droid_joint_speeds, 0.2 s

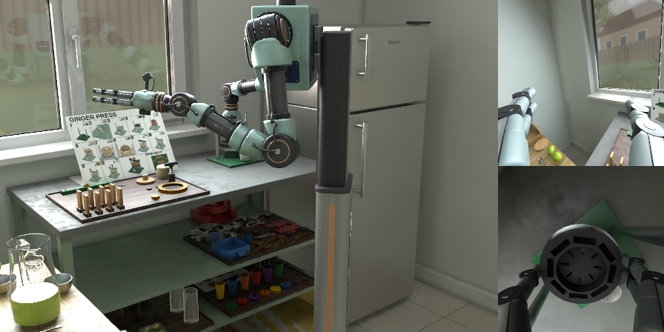R joints 13 51 51 51 -78 136, 400 -661 88, 0 0 -100, -97 -24 0, 112, tips 0 -65 147, 12 64 148, -12 65 147. L joints -14 8 132 -3 -23 91, 548 249 419, 100 -2 8, -1 -98 -18, 126, tips 0 75 145, 12 -74 147, -12 -74 147. Torso joints 897. Base. Camera -219 1816 650, 21 -94 -26, -98 -21 -1

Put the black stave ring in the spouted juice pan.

[0.04, -0.03, -0.07, -0.04, 0.02, -0.04, 0.23, 0.000, -0.050, -0.002, 0.000, 0.038, -0.002, 0.000, 0.037, -0.002, 0.00, 0.00, 0.00, 0.00, 0.00, -0.01, 0.00, 0.000, 0.000, 0.000, 0.000, 0.000, 0.000, 0.000, 0.000, 0.000, 0.000, 0.000, 0.000, 0.00]
